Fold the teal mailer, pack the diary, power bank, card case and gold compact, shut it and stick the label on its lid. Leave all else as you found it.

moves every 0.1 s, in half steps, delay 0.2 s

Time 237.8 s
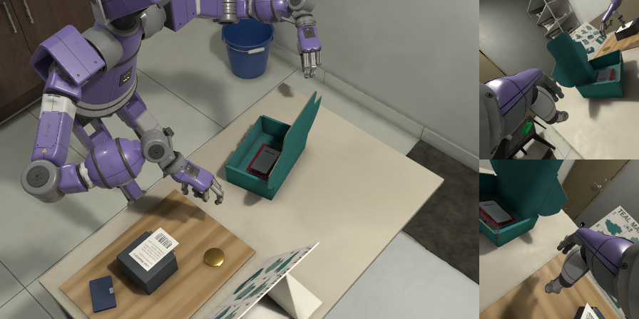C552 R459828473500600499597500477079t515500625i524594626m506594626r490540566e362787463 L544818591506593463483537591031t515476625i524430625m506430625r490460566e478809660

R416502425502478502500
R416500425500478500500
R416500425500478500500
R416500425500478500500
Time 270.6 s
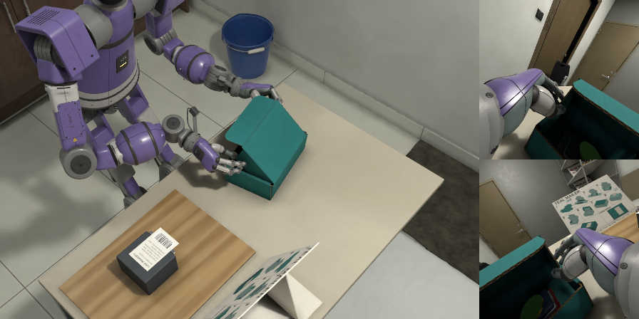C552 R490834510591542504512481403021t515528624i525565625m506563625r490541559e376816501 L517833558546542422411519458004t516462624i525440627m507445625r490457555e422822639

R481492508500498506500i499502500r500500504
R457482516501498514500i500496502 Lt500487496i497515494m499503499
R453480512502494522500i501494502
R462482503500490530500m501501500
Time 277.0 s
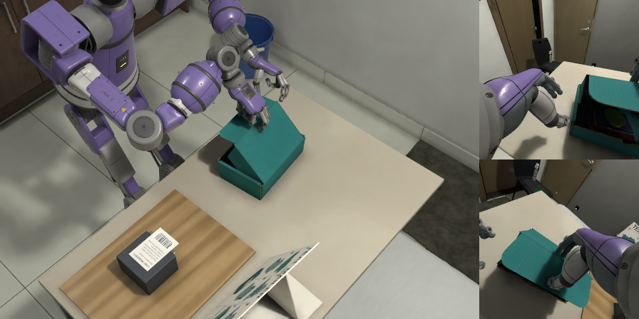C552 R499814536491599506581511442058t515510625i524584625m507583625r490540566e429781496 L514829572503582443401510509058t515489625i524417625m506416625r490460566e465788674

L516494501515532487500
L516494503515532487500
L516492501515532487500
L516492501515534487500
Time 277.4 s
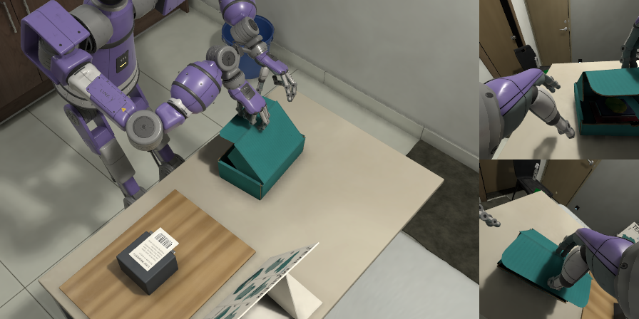C552 R499814536491599506581511442058t515510625i524584625m507583625r490540566e429781496 L518827573498589454408517536094t515508624i524399625m506399625r490460566e476772675

Rt501500500 L518492499513534487500
L518492499513532487500
L520490498513532487500
L518490499515534487500
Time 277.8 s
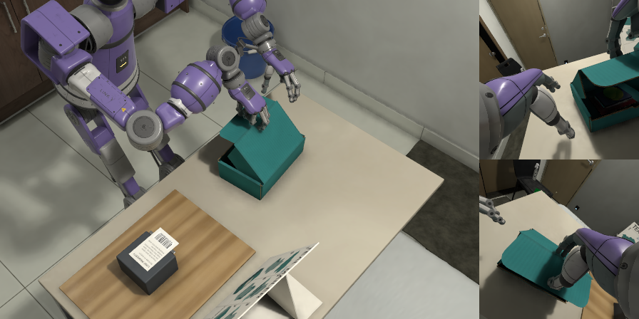C552 R498814536491599506581511442059t515510625i524584625m507583625r490540566e429781496 L521826574497593463420520557094t515508624i524399625m506399625r490460566e481764674

L518490497515534487500
L520490496515532487500
L522490496515532487500
L522490494515534487500
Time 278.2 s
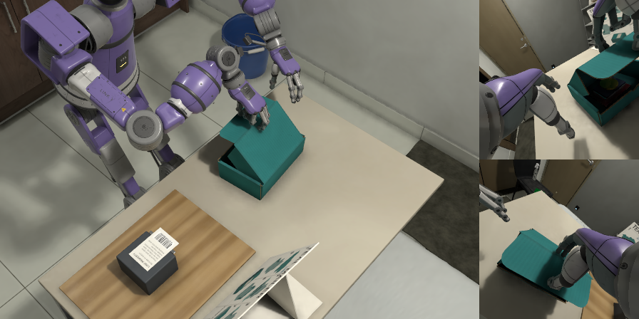C552 R498814536491599506581511442059t515510624i524584625m507583625r490540566e429781496 L526824573499597476441519579094t515508624i524399625m506399625r490460566e485762671

L525490486513534489500
Rt500501500 L528492474515532491500
L534498451516532495500
L538504429516530497500
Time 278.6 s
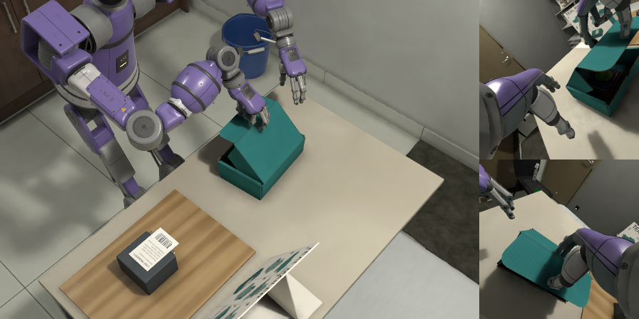C552 R498814536491599506581511442059t515510624i524584625m507583625r490540566e429781496 L531822572502599485461515591094t515508624i524399625m506399625r490460566e487765668

L539508409516528501500
Rm499500500 L530514401516524501500
Rt499500500 L506530405512516501500
L483546419506508500500
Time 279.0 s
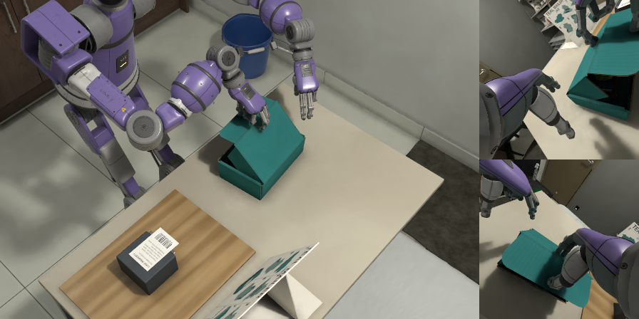C552 R499814536491599506581511442058t515510624i524584625m507583625r490540566e429781496 L539824553500600497484503599094t515508624i524399625m506399625r490460566e498781640

L473558440
L473564462
L481566484
L490560495
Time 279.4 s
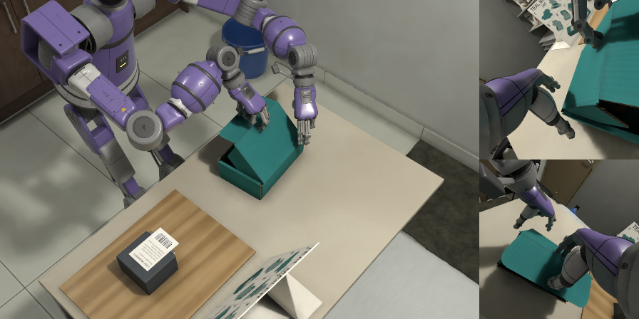C552 R498814536491599506581511442058t515510624i524584625m506583625r490540566e429781496 L534835540499600500488500599094t515508624i524399625m506399625r490460566e498787628

L496540500
Rt501500500 L498516500500500500500
Lt500499500
hold
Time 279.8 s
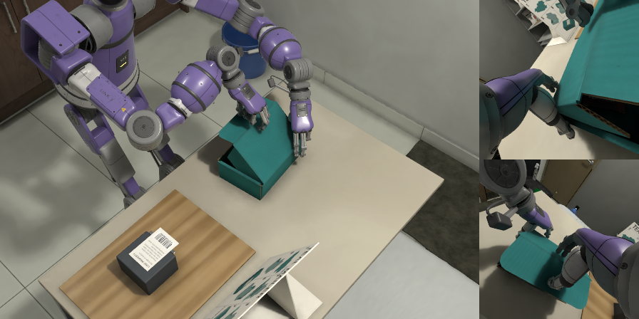C552 R499814536491599506581511442058t514510624i524584625m506583625r490540566e429781496 L533843539500600500488500599095t515508624i524399625m506399625r490460566e496790627

R500502498498500498500
R500510500491500489500
R500518502484500477500
R500524502480500472500e488512495
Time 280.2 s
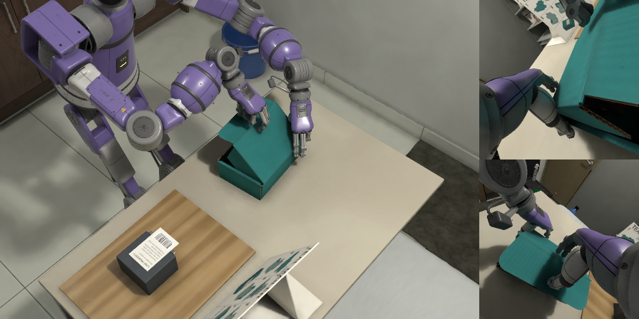C552 R499815535495600504581506442059t515510624i524584625m506583625r490540566e429781495 L533843539499600500488500599094t515507624i524399625m506399625r490460566e496790626

R500526502480500472500t500501500
R506528500484500477500
R514536495489500485500
R523536486498500496500
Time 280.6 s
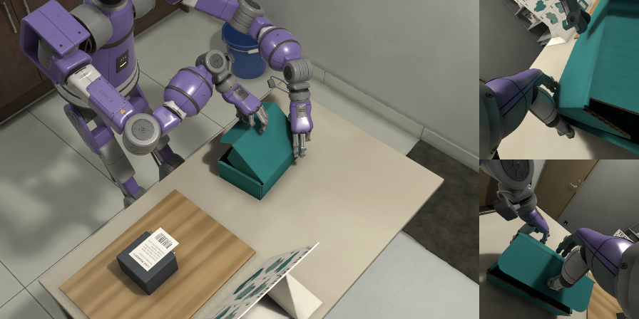C552 R499819535512599491580485442060t515509624i524584625m506583625r490540566e427783495 L533844539499600500488500599094t515507624i524398625m506399625r490460566e496791626

R526532480506500505500t501503500 Li500501500
R519520484507502507500t502504500
Rt502505500
R502504498500500500500t502506500
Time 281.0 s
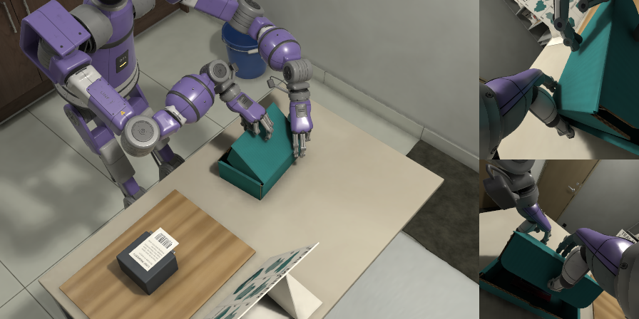C552 R504825533513599491580484442062t514507624i524584625m506583625r490540566e426786495 L533844539500600500488500599094t515507624i524399625m506399625r490460566e496791627

hold
R502504500498500498500t502507501
R494520504493502493500
R487536511491502487500e490518505
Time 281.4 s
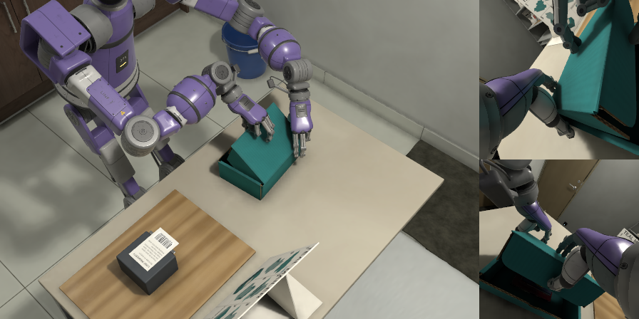C552 R504826532513599491580485442061t514508624i524584625m506583625r490540566e426786495 L533844539500600500488500599094t515507624i523399625m506399625r490460566e496791627

R483538513496500494500t502506500
R481532512502500504500t501503500i500499501
R483528511t500507499i499495500m501494499r500500499
R485522509504500506500r500500498
